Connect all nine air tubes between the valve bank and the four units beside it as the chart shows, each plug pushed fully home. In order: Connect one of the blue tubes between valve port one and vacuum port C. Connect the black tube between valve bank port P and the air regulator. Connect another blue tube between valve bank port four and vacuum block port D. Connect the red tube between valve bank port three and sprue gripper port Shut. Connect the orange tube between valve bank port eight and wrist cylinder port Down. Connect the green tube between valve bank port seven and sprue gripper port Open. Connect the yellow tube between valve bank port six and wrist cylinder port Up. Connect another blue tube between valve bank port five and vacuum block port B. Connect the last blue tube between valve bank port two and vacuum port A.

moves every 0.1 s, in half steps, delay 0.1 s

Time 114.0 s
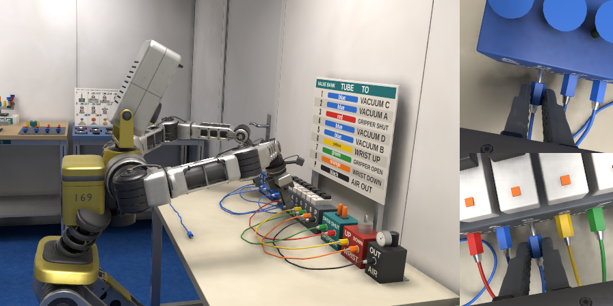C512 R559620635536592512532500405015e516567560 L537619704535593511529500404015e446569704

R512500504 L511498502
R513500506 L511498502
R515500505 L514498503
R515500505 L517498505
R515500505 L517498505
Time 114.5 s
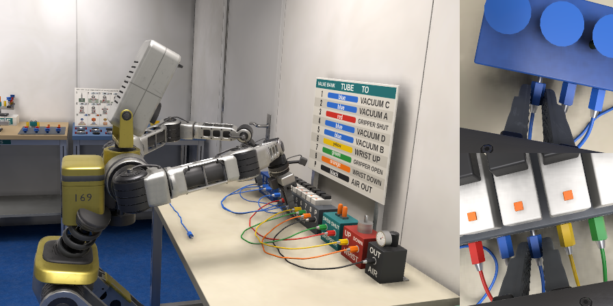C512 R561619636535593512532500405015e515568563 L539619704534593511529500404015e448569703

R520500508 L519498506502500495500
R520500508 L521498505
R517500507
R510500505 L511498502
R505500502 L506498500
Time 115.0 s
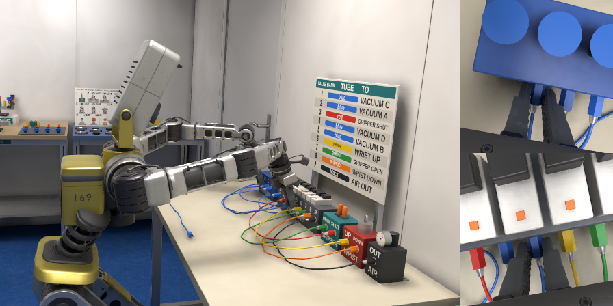C512 R562619637535593511532500405015e514569565 L541619705534593511529501404015e450570702

R503500501 L502498499499502496500
R498500501 L497500499499502498500
R497500499 L497500497
hold
hold
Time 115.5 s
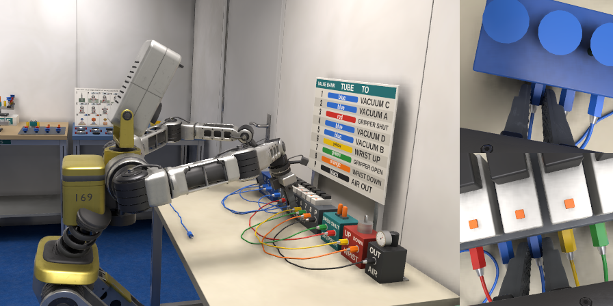C512 R562619637536592513532500405015e515569563 L541619705536593511529501404015e449570703

R498500501 L500500500500500500500
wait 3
R497500499501500502510 L497500499500500500510
R497500499501500502506 L497500499500500500506
hold
R500500500 L501498502
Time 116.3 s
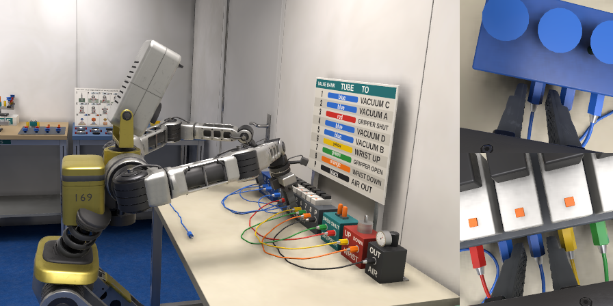C512 R562620637536592513532501405021e515569563 L541619705536593512529501404020e449570703

hold
R493488498 L495488498
R485474495 L483474493
R464462483500508500500 L457462494498492501500
R440458470498518501500 L433458497498482501500
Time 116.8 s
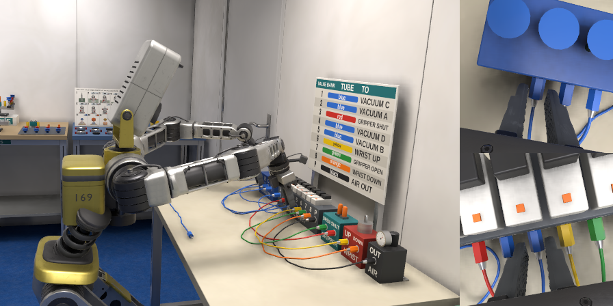C512 R561617636536593513532501405021e515567562 L539617704536593512529501404021e447569704

R426464461498528501500 L417466500500472500500
R423478458500534500500 L411480500501466502500
R426492459500536500500 L411494502499462503500
R426498461498538501500 L413498501498462501500
R426500461499540503500 L413500501500462500500
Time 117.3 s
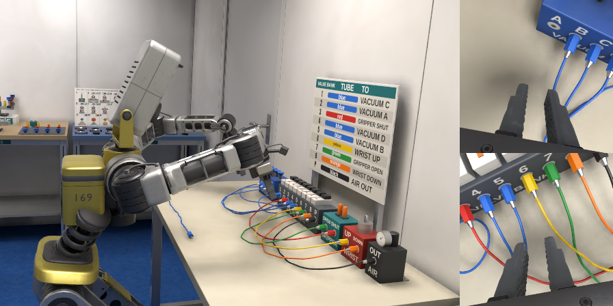C512 R542609627538592503507501400021e515557553 L518609704532593520552500415021e431567709

R429500462501540502504 L416500503501462502504
R431500461501538502500 L418502502499462503500
R431500461498538501505 L420500501499460503505
R431500463498538501500 L420500501500460500500
R432500465501538502507 L420500501500462500507
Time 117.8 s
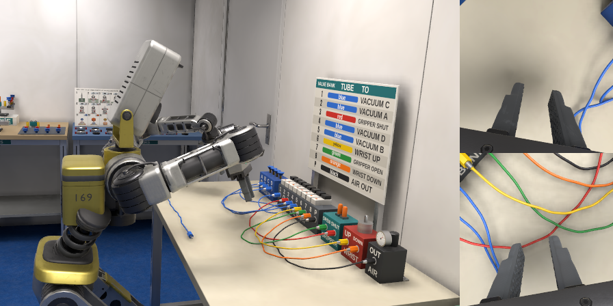C512 R523609616536593490472500404030e514552551 L496609705523593529579500439030e416571712

R431502463501538502500e490480502 L420502501501462502500
R431502463498538501507 L422502501499462503507
R434500464498538501500 L424500502499462503500
R435500466501538502507 L424500502500462500507
R434502464501538502500 L424502502500462500500
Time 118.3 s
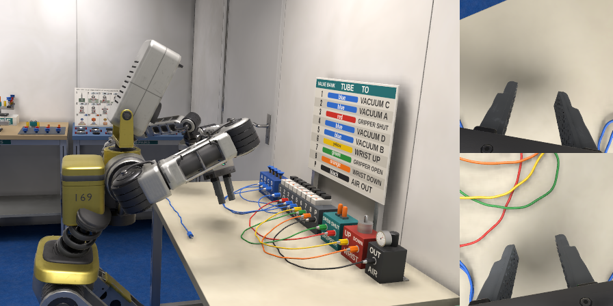C512 R505609607530593478440500420044e511548551 L474609705511593535595500470044e403576712

R437504465500538500506 L426504501501462502506
R450504473500530500500 L443506501499472503500
R469504484501518502500 L464506500498482501500
R479504488499512503500 L475504501500486500500
R481504490498512501500e500500500 L477504500501488502500e483496495
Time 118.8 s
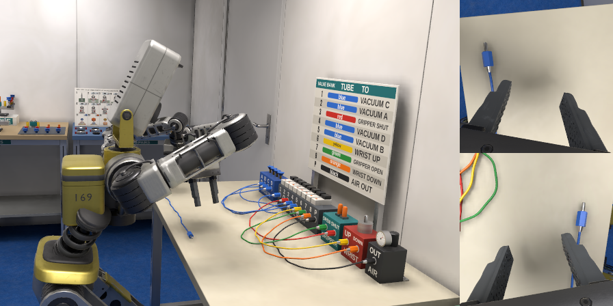C512 R490610599523593471420501440057e510545552 L458610706501593537600499498057e393582710

R481506490500512500500e496494501 L477504500501488502500e481492494
R481506490500512500500 L475506501501488502500e480494492
R474508486500516500503 L468508501500484500503e475498490
R461514480500524500500 L456514501500476500500e462502484
R455518476501528502500 L449518501500472500500e456502480
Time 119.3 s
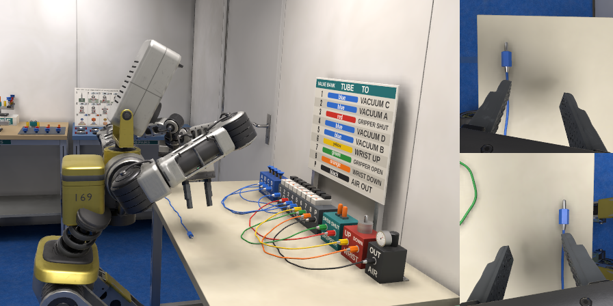C512 R485612596519593468413500450060e509544552 L451612706496593537599500510057e388582708

R463520479501524502500 L456520501500476500500e459500481
R476518485500518500500e500500500 L470518500500482500500e471496485
R487516492500512500500e499506503 L483516500500488500500e484492491
R493510498 L494510500500494500500e490494495
R497504499 L498504501
